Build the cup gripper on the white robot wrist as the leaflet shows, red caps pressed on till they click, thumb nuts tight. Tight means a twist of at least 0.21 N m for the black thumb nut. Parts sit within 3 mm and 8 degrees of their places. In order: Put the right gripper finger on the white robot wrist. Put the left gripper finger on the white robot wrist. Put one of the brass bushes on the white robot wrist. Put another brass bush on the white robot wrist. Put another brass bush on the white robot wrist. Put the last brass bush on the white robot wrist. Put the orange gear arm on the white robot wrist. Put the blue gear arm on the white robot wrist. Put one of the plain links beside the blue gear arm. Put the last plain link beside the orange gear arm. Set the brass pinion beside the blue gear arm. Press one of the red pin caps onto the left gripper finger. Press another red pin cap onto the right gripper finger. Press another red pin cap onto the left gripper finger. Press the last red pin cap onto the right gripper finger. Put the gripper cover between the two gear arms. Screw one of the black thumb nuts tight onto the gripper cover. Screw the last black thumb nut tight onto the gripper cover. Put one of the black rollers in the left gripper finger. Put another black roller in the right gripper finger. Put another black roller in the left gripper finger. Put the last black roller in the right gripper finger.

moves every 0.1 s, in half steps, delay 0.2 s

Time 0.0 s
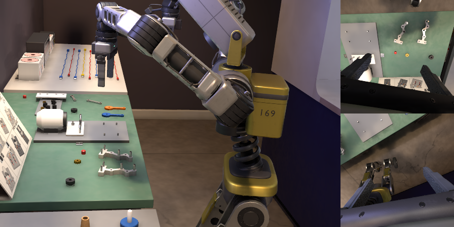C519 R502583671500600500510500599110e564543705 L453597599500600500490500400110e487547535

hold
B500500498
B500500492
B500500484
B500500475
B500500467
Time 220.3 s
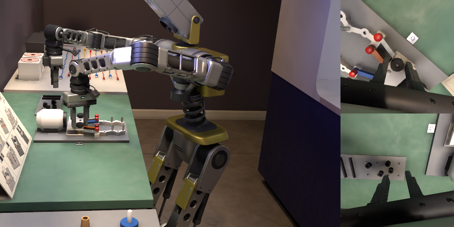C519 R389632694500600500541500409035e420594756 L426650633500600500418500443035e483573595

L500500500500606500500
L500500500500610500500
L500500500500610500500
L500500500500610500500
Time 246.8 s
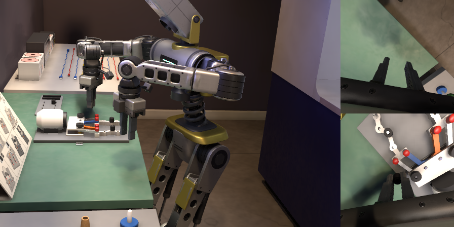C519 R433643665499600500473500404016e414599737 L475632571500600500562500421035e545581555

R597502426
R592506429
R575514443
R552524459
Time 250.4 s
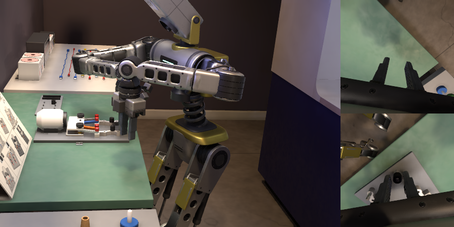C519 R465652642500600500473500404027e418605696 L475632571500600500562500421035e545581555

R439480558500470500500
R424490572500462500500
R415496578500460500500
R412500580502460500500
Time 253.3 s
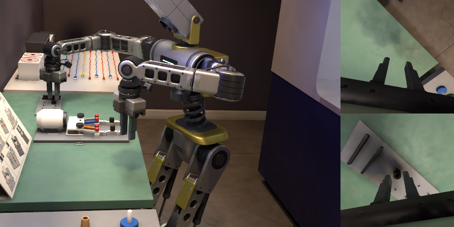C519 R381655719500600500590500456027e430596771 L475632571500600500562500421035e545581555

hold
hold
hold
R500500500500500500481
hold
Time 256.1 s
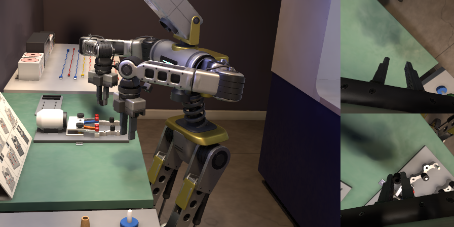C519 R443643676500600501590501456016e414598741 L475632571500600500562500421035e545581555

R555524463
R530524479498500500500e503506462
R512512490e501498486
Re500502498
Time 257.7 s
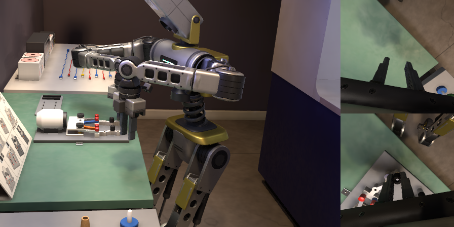C519 R462653663500600500590500457016e413604716 L475632571500600500562500421035e545581555

hold
R498500500500500500516
hold
R500500500
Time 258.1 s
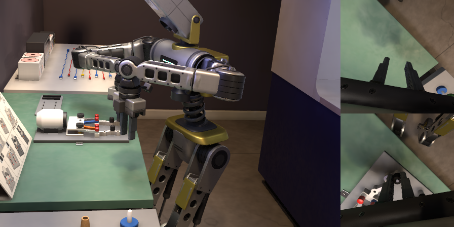C519 R462654663500600500590500456016e413605716 L475632571500600500562500421035e545581555

hold
R500490500
R500474500
R498456502
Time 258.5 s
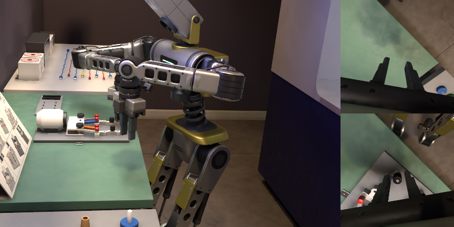C519 R462654663500600500590500456032e413605716 L475632571500600500562500421035e545581555

R495444507
R482436521
R464432542
R445442565
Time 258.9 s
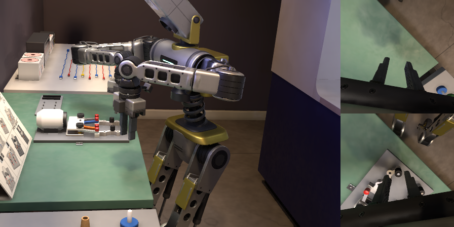C519 R461645664500600500590500457032e413600716 L475632571500600500562500421035e545581555

R433462579
R425480586
R423494588
R423500590
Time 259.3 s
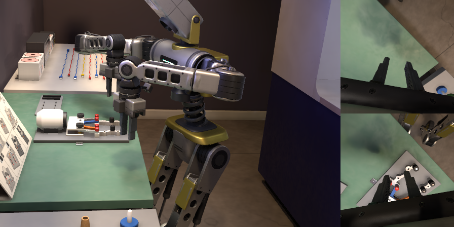C519 R450633677500600499590500456032e413594737 L475632571500600500562501421035e545581555

R423500590
R425500586
R429500579
R441500567
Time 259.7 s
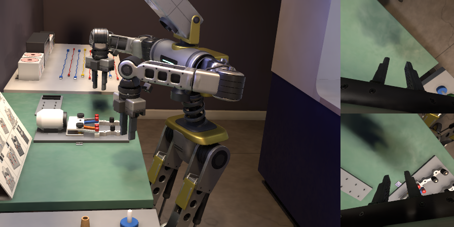C519 R433632696500600499590499456032e427594767 L475632571500600500562501421035e545581555

R456500551
R472500532
R488500512
hold
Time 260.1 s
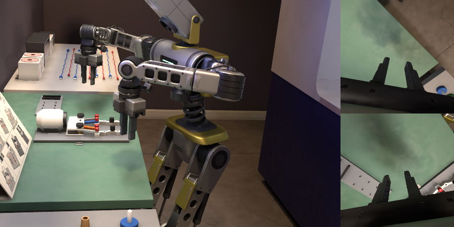C519 R420632711500600500590500456032e439592780 L475632571500600500562500421035e545581555

hold
R500500500
hold
hold
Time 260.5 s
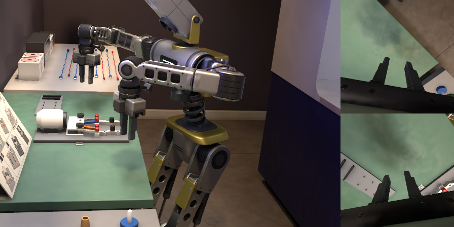C519 R418632713500600500590500457032e440591780 L475632571500600500562500421035e545581555

hold
hold
hold
hold
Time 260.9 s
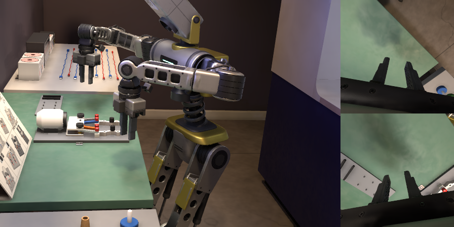C519 R418632713500600500590500457032e440591780 L475632571500600500562500421035e545581555

hold
hold
hold
hold
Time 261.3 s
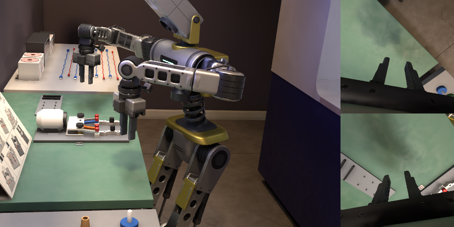C519 R418632713500600500590500456032e440591780 L475632571500600500562500421035e545581555

done
